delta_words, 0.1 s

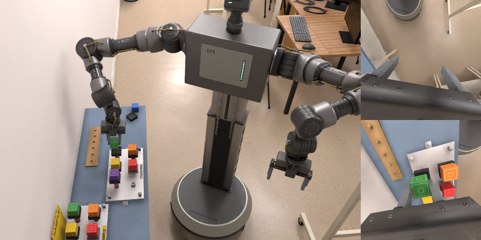R -300 1211 1090, -6 100 -7, 100 6 7, 39. L 396 988 709, 0 100 0, 93 0 -38, 110. Base. Camera 1359, 1 70 72, 100 -2 0

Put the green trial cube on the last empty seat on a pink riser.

R right 3 down 10 near 4 ccw 1 close 10 L right 0 B500500500
